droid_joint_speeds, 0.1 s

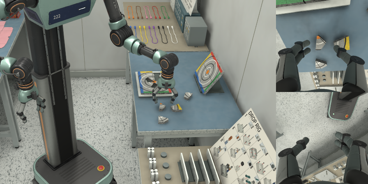R joints -39 53 137 39 -84 -65, 236 -321 164, 0 2 -100, -19 98 2, 70, tips 0 -44 146, 12 43 147, -12 43 147. L joints 12 7 79 8 -92 -142, 478 287 54, -2 -1 -100, 77 64 -2, 63, tips 0 40 145, 12 -40 147, -12 -40 147. Torso joints 929. Base. Camera 1314 -834 1111, -54 60 -59, 72 69 4

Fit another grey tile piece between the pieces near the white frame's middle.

[-0.01, 0.01, 0.01, 0.00, 0.01, 0.01, 0.44, 0.000, 0.000, 0.000, 0.000, 0.000, 0.000, 0.000, 0.000, 0.000, 0.53, -0.42, -0.76, -0.40, 0.24, 0.11, 0.50, 0.000, 0.000, 0.000, 0.000, 0.000, 0.000, 0.000, 0.000, 0.000, 0.000, 0.000, 0.000, 0.00]
